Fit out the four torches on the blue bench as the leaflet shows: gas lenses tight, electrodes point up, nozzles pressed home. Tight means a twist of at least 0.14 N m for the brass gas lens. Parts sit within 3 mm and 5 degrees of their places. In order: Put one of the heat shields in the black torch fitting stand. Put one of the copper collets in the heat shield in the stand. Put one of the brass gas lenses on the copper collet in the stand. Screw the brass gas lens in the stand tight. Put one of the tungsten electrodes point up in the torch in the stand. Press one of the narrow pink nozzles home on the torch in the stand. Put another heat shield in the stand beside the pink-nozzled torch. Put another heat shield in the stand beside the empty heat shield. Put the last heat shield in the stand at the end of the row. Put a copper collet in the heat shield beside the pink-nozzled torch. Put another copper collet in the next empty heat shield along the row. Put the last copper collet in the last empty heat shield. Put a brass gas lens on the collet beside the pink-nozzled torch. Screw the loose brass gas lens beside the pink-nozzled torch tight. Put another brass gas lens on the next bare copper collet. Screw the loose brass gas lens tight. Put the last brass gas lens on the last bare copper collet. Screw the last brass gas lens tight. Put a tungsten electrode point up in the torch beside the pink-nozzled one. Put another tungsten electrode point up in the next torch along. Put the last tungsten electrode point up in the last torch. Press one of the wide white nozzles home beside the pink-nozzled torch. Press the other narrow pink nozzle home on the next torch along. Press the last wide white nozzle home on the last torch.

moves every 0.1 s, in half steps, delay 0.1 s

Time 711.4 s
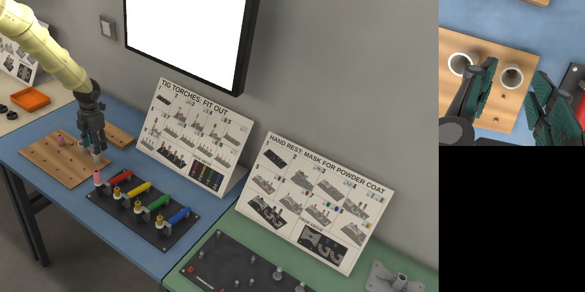C540 R409735514500600500581500441047e369580456

R500530500
R500530500
R499526498
R499518498
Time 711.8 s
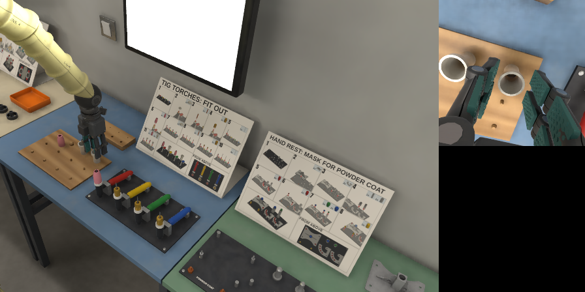C540 R409741514500600500582500442043e371583459

R500510500
hold
hold
R498498501500500500460
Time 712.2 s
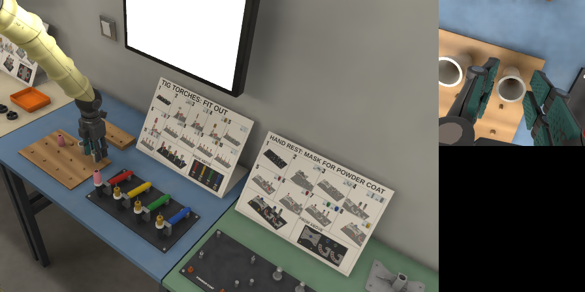C540 R409744514500600500582500442043e372585460

R498498501500500500460
R500500500500500500460
hold
hold
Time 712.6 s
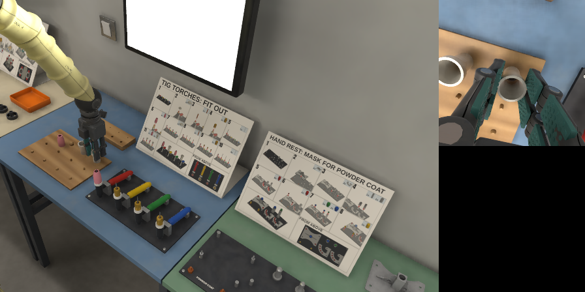C540 R409743514500600500582500442030e372585460

hold
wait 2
R500488500
R500474500
R499458498
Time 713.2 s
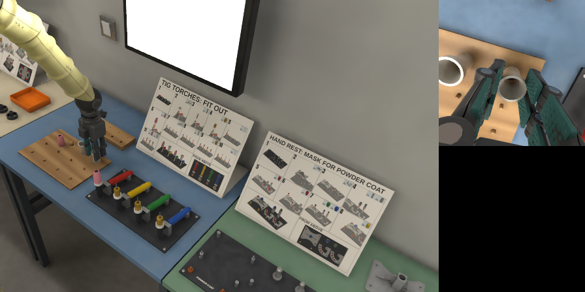C540 R409743514500600500582500442029e372584460

R499446498
R505434490
R513428478
R521430460
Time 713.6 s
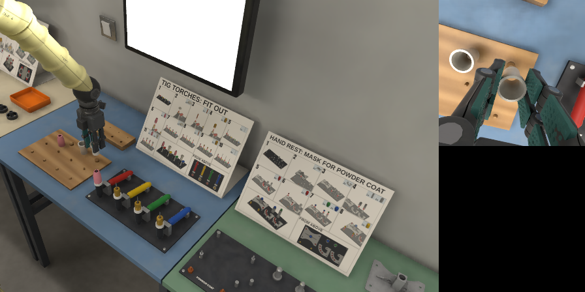C540 R409731513500600500582500442029e368577453

R527436447
R532438443
R534440444
R533442442
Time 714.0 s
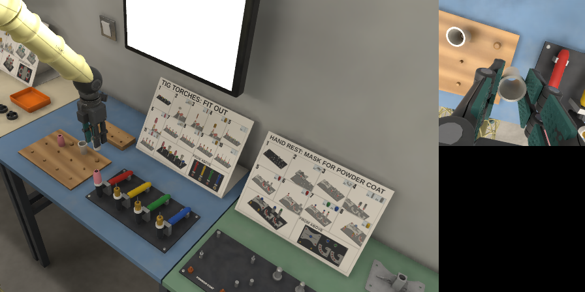C540 R415716503500600500582500442029e368568439

R534448438
R539462429e504474445
R541478424
R543490421
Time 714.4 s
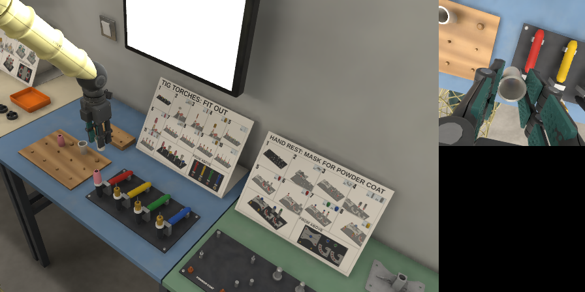C540 R423706489500600500582500442029e369561425

R545494423
R542496426
R540498431
R535500440
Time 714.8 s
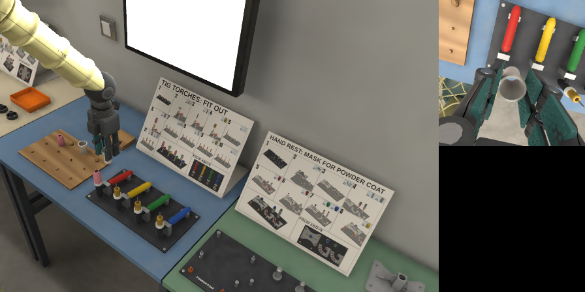C540 R432704472499600500582501442029e375557414

R530500450
R523506459
R515512466
R508516477
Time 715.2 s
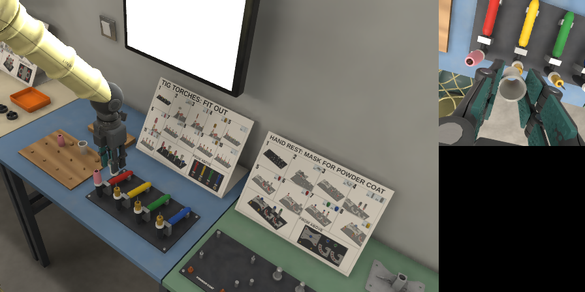C540 R439704460500600500582500442029e380556407

R504514488
R502508495
hold
hold
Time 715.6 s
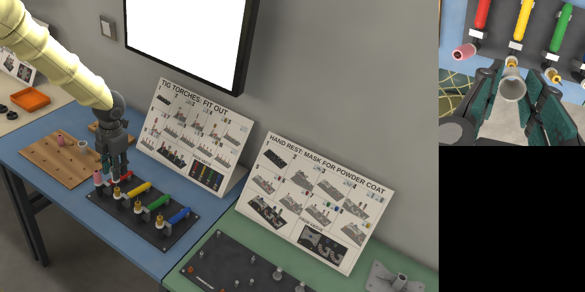C540 R441707456500600500582500442029e382557407

hold
R498504501
R497508499
R497510499
R500510500
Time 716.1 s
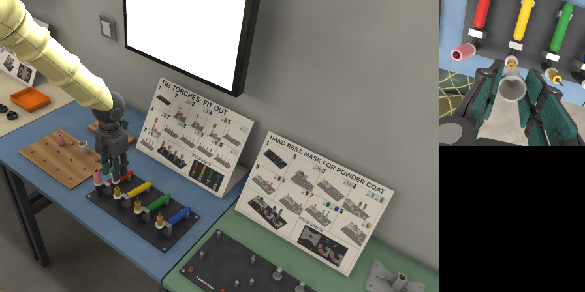C540 R440708456500600500582500442029e382557407

R500510500
R498510501
R498510501
R500510500
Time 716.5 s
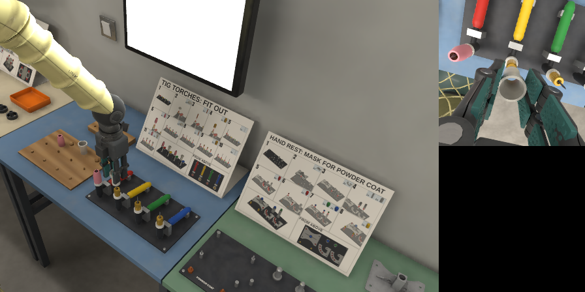C540 R440711456500600500582500442029e384558408

R500510500
R500510500
R498508501
R498508501
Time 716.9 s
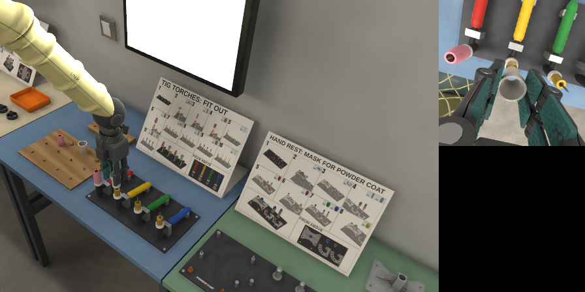C540 R441713456500600500582500442029e385559410

R500510500
R500510500
R499508498
R497504499
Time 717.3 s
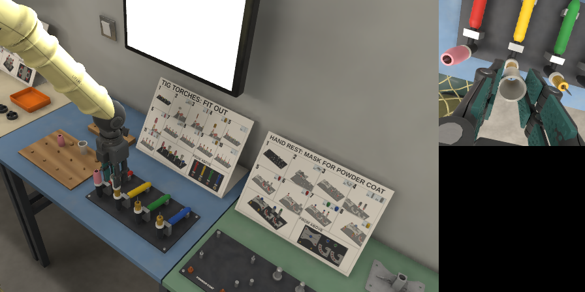C540 R441715456500600500582500442029e387560411

R498504501
R498506501
R500506500
R500504500
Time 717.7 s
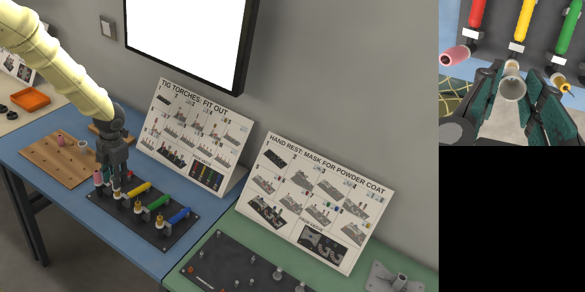C540 R440717456500600500582500442029e388560412

R500504500
R498504501
R498506501
R498506501
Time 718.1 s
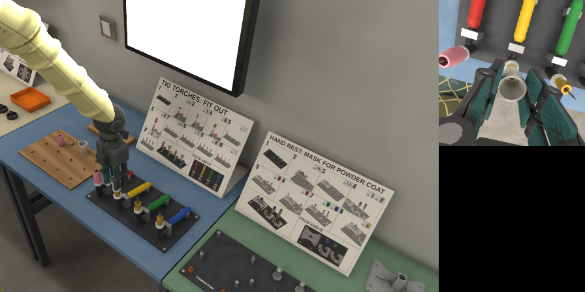C540 R440718456500600500582500442029e388561412

R500504500
R500504500
R498504501
R498504501
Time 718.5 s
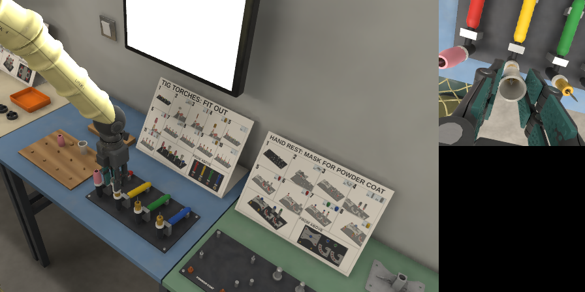C540 R440719456500600500582500442029e389561413

R500504500
R500506500
R500506500
R498504501
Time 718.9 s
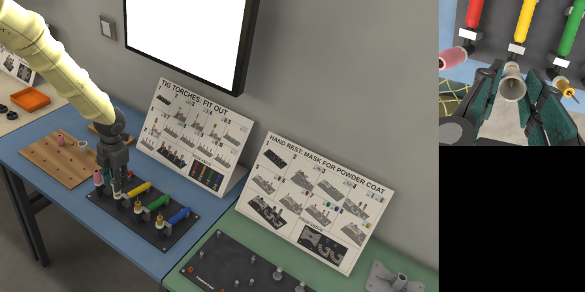C540 R440720456500600500582500442029e390562414

R498504501
R500504500
R500504500
R498504501
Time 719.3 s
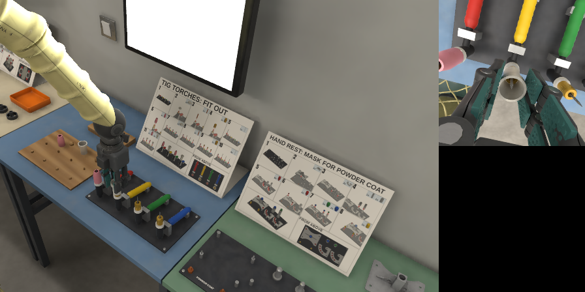C540 R440721456500600500582500442029e391563414

R498502501
hold
hold
hold
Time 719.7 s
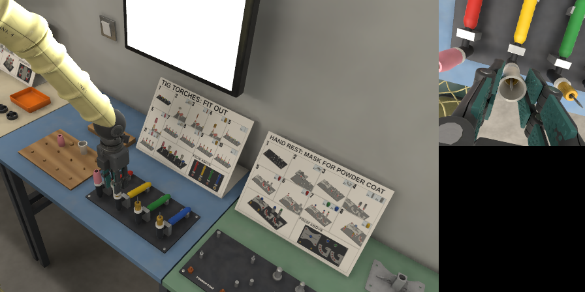C540 R440722456500600500582500442029e391563415

R497502499
R497504499
hold
R497504499
R497506499
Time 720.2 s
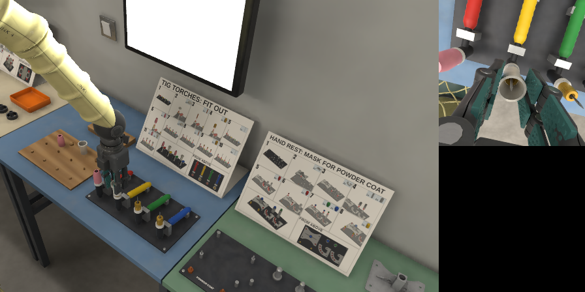C540 R440722456500600500582500442029e391563415

hold
R497506499
R497508499
R499508498
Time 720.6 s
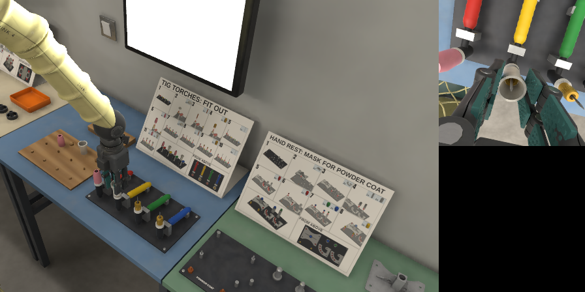C540 R440723456500600500582500442029e391563415

R500508500
R497510499
R497510499
R497510499
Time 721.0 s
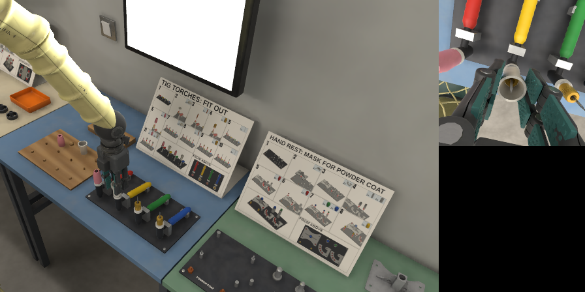C540 R440723456500600500582500442029e392563415

hold
R497508499
R497510499
R497512499
hold
R497514499
R499516498
hold
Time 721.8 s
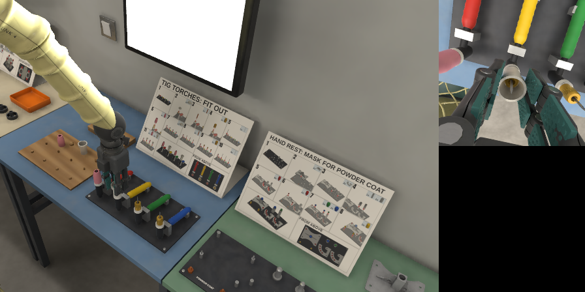C540 R440724456500600500582500442029e392564416

R497518499
R497520499
R497522499
R500500500
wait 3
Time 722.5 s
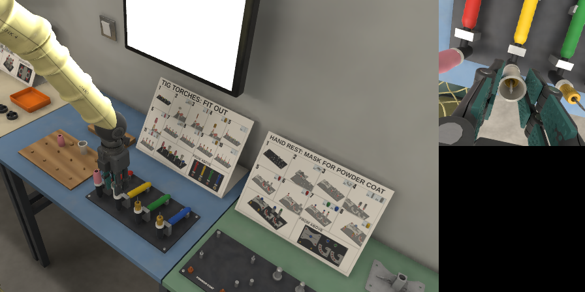C540 R441724456500600500582500442029e392564415

hold
hold
R497498499
hold
R497496499
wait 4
R498498501500500500500
hold
hold
hold
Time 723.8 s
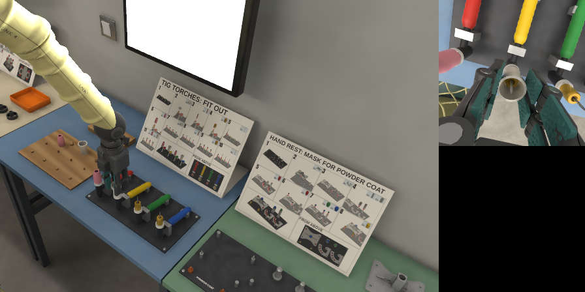C540 R440724456500600500582500442029e392564416

hold
hold
hold
hold
R498500501500500500514
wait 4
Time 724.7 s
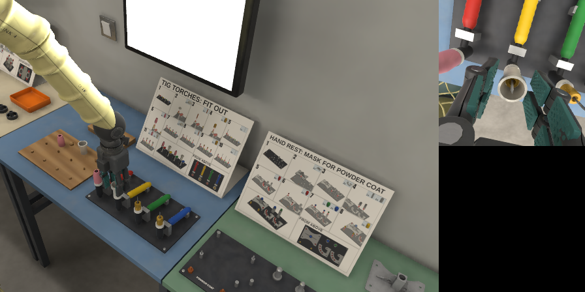C540 R440724457500600500582500442044e392564416

hold
R500484500
R499468498
R499452498
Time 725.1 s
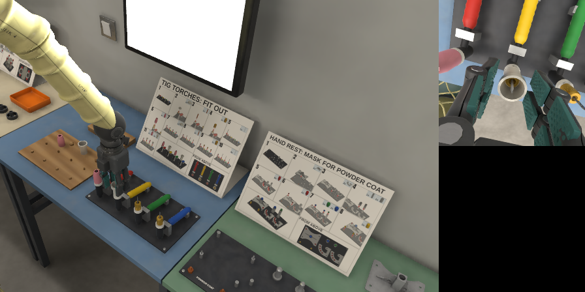C540 R440723457500600500582500442044e391563415

R495444504
R477452528
R457468555
R443486569498506501500
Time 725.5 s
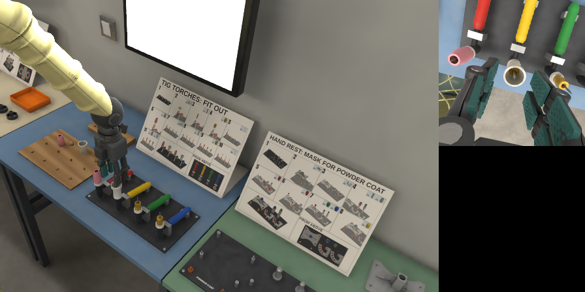C540 R438712459500600500582500442044e383559410

R437500571499512503503
R438504573501518502500
R441504574503524501493
R441504574502526499500
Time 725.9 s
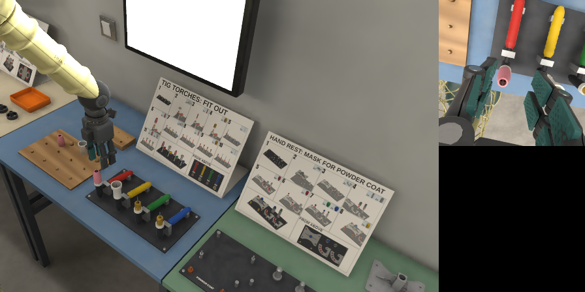C540 R426710474500600499577500436047e372559421

R438506573500526500492
R437510571501526502500
R437512569503526501500
R437514569503526501500e469516536
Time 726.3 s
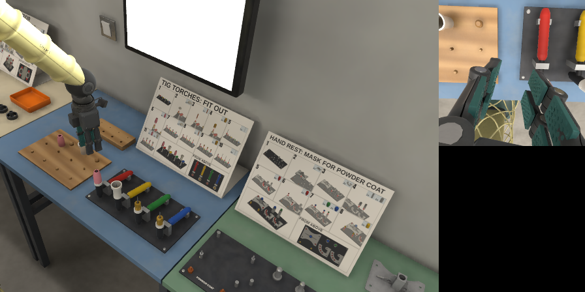C540 R412712490500600499562499422039e359563433

R435516570501526502500e499514524
R436516568501526502503e514512518
R437516565500526500497e515512518
R435514566502526499500e516514520
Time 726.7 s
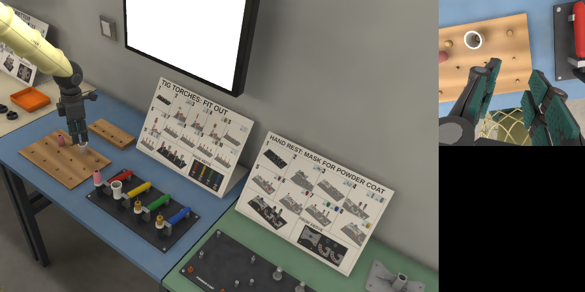C540 R398715505500600499546499411040e355566440

R432516567503526501500e516518524
R434516568503524501500e515520527
R435516566501524502500e518522530
R436516563501520502500e524524529
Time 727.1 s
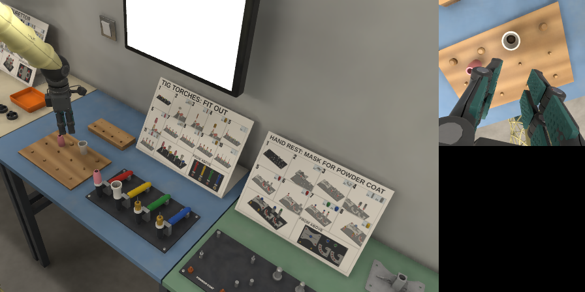C540 R383719520500600499528499404036e357570446

R441522559502514499500e527526532
R460536541e526530535
R477550524501502502500e533534535
R491552510
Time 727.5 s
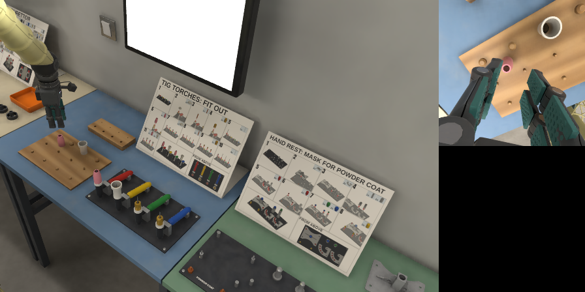C540 R371724532501600499517499401036e361576454

R499546503
R499534498
R499524498
hold
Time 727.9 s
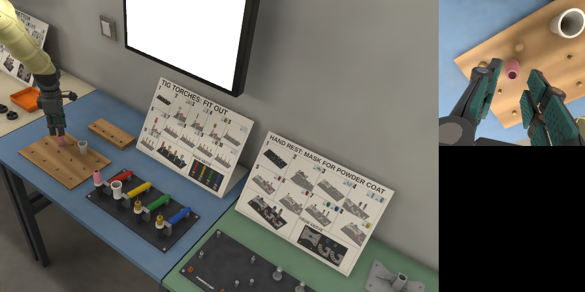C540 R370734533499600499517499401036e364582460

hold
R499500498
hold
hold
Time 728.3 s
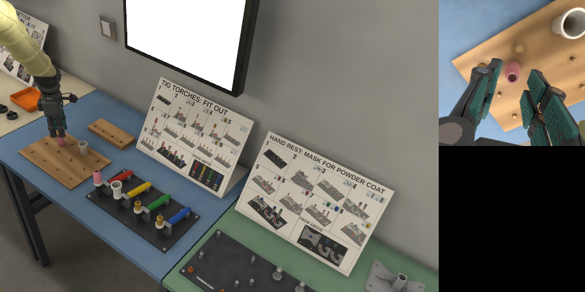C540 R370736533499600500517500401036e364583460

hold
R500508500
R500520500500500500503e508510510
R500532500500500500503
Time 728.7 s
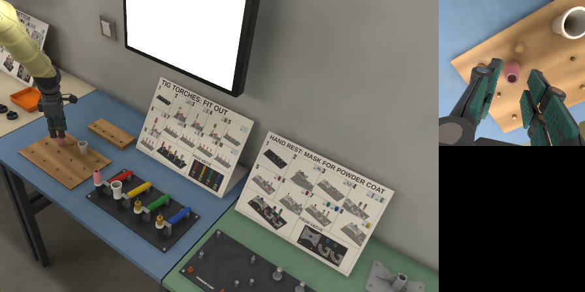C540 R370737533500600500517500401036e364583461

R500538500500500500496
R500536500
R499532498
R500522500502500499500
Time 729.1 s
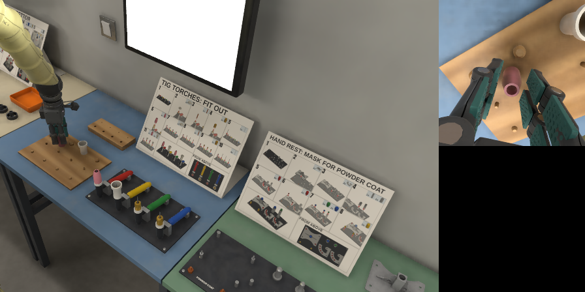C540 R370745533499600499517499401034e365588465

R500516500
R500508500
hold
hold
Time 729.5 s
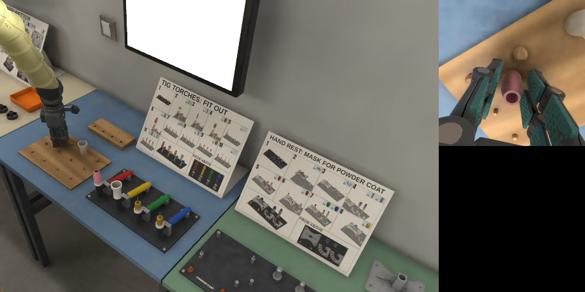C540 R370748533500600500517500401034e365590467

R500500500500500500466
hold
hold
hold
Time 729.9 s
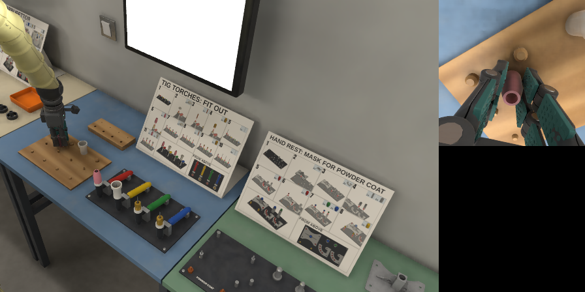C540 R370748533500600500517500401022e365590467

hold
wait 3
R499486498
R499472498
R500456500
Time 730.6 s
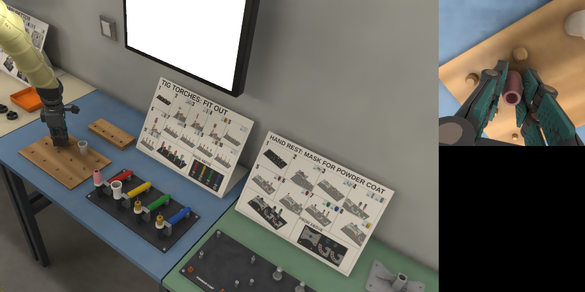C540 R370747533500600500517500401021e365589467

R502444499
R509432490500498500500e511460455
R520430479500494500500
R542442460498486501500
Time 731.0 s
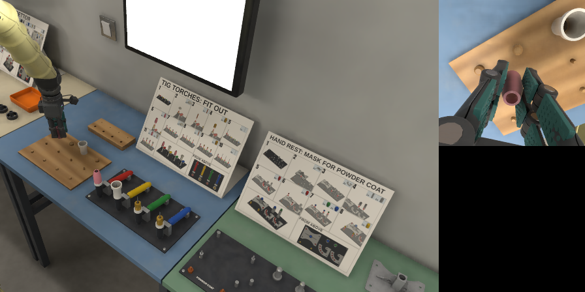C540 R371735532500600500517500401021e365582459

R560458445498480501500
R568466442500476500500
R568468442500474500500
R565468441498476501500
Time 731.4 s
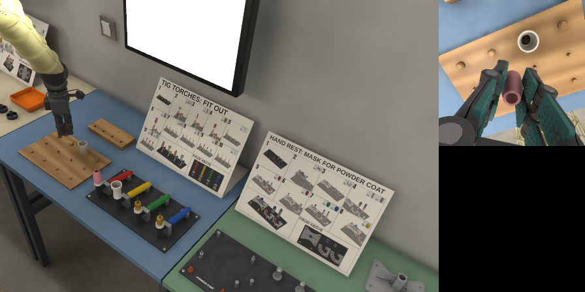C540 R383725522500600501531501405021e375574446

R565470441497476499500e562480433
R565470441499474498500
R567468440500474500500
R567466440498476501500
